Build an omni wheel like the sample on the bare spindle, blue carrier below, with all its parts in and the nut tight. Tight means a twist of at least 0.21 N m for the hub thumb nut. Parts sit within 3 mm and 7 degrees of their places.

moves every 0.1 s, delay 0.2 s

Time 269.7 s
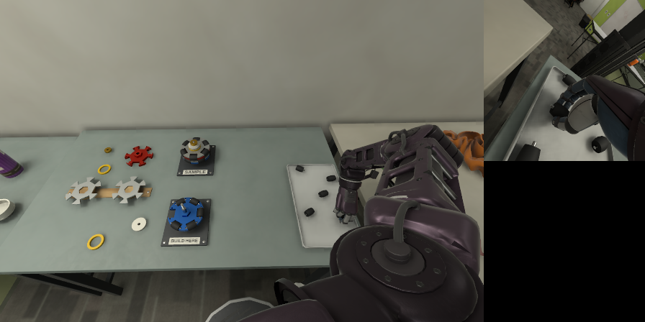C550 R587667327500600500485500401018t513523604i520553605m505554605r492534550l482533545e582571311 E469550

hold
R499498499
hold
hold
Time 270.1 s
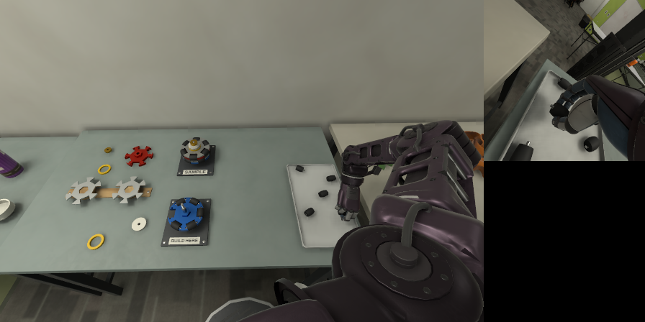C550 R587663328500600500485500401018t513523604i520553605m505554605r492535548l482534544e584567310 E469550

hold
R493492507500501500500e496496504
R486485515501503500500
R474483525501504499500
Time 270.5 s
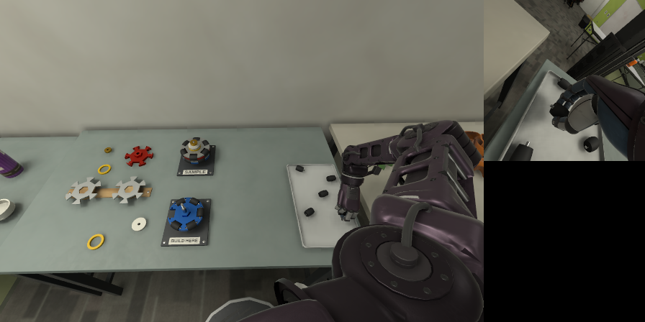C550 R587662328500600500485500401018t513523604i520553605m505554605r492535548l482534544e584567310 E469550

R464486531501505499500
R457488534502507498500
R455491533502509498500
R454492531502511498500
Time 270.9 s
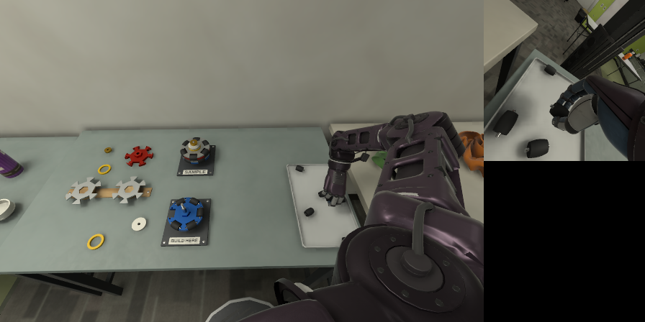C550 R575656339501600502479502402018t513523604i520553605m505554605r492535548l482534544e580566314 E469550

R454493528502512497500
R452493524503513497500
R449493522503514497500e471499514
R447492520503515496500
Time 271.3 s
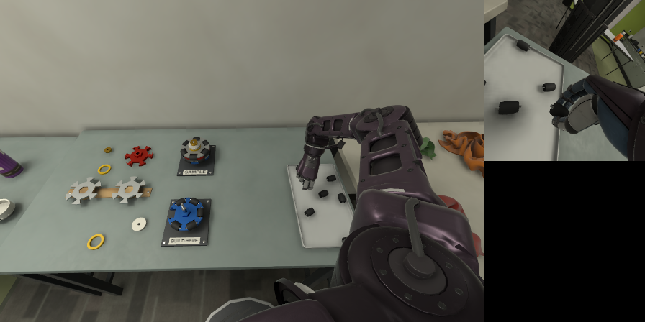C550 R556653352505600504463505407018t513523604i520553605m505554605r492535548l482534544e569568321 E469550

R447493517503516496500
R446494513502517496500
R445495510502517496500t503516496i498492498r500501499l500501499
R445496506502517495500
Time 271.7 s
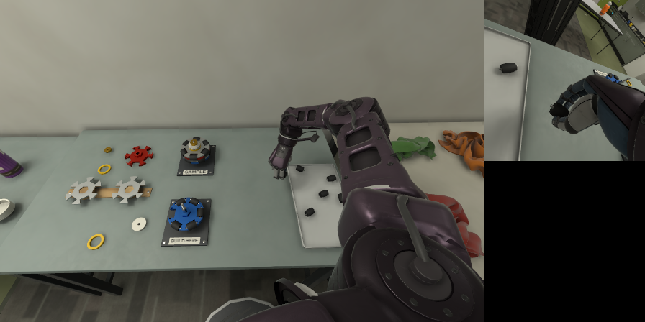C550 R534650360512599505444511418018t513523604i520553605m505554605r492535548l482534544e557567326 E469550

R446497502502518495500
R445497498501518495500
R444497494501517495500
R444498490501517495500
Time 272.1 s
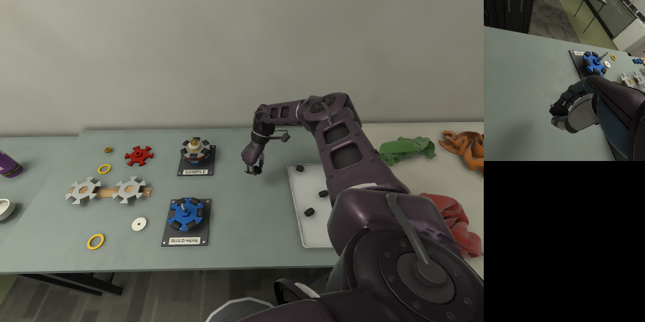C550 R511649362521598503426518435018t514523605i520554606m505554605r492535547l482535543e545567329 E469550

R444499487501517496500
R446499485500517496500t500515495r499501500
R447500481499516496500
R449502478499515496500
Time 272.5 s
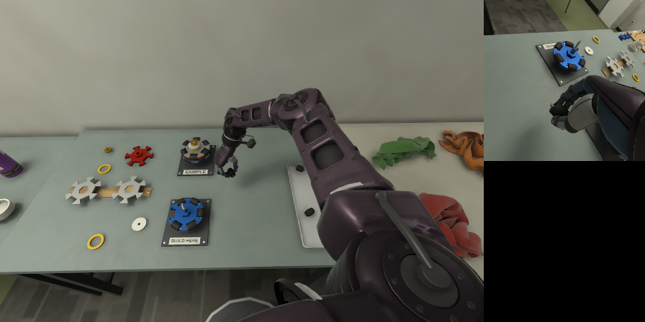C550 R488648358528596498414524456018t514523605i520554606m505554605r492535547l482535543e532565331 E469550

R450502475500514496500e470502496
R452502471500513497500e474503495
R453503468499512497500
R456505466499511498500
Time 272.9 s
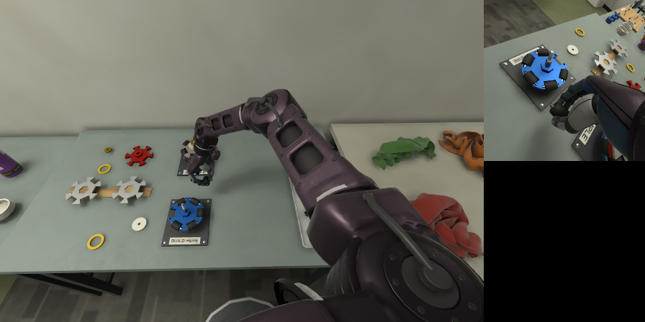C550 R464649347533594489408530477018t513523604i520554606m505554605r491536547l482535543e516565329 E469550

R458506465499510498500
R463508465499508498500e473507489
R469510468499506499500e478510489
R480512478e484512491
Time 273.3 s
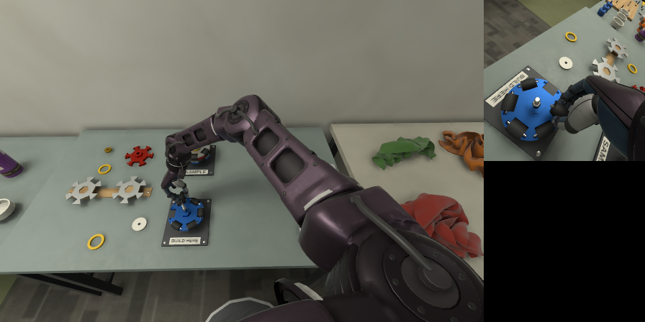C550 R448652334535592483406533488018t513523604i520554606m505554605r491536547l482535543e506566326 E469550

R489511488500502500500
R496507494
R499503497
hold
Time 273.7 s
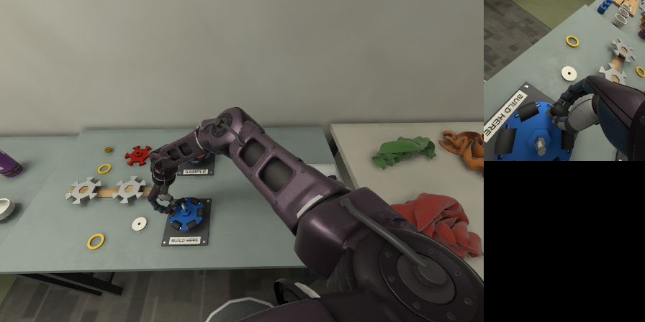C550 R441656326535592480406534493018t513523604i520554606m505554605r491536547l482535543e498570322 E469550

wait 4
R501499499
hold
hold
hold
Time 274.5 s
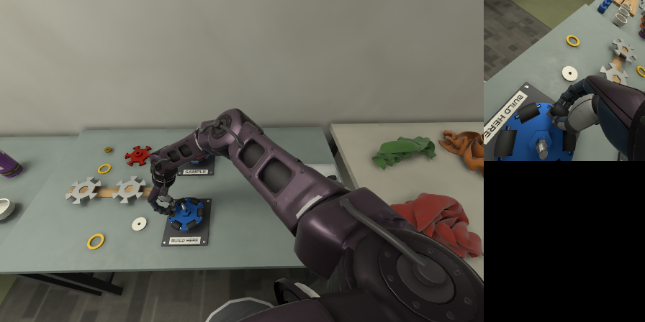C550 R441657326535592481406534493018t513523604i520554606m505554605r491536547l482535543e498570321 E469550

R499502498499498500500
R500504498497497500500
R500504498
R500503499
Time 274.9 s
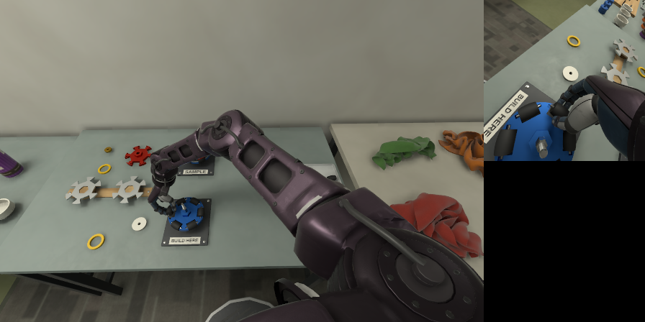C550 R441658326535591479406534490018t513523604i520554606m505554605r491536547l482535543e498572321 E469550

R499502500502500500500
R499501501504500500500
R499501500507500500500
R499502498509500501500e500490502
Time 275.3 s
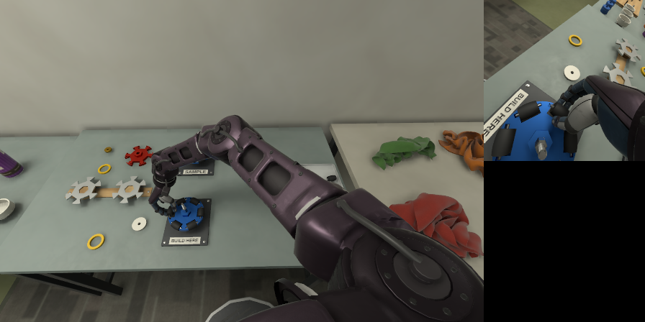C550 R441659326535592480406534490018t513523604i520554606m505554605r491536547l482535543e498573320 E469550

R500503497512500501500e499490503
R500503496513500500500
R500503496508500500500t499515495i500491497m499494498e497493500
R500502496e500500500
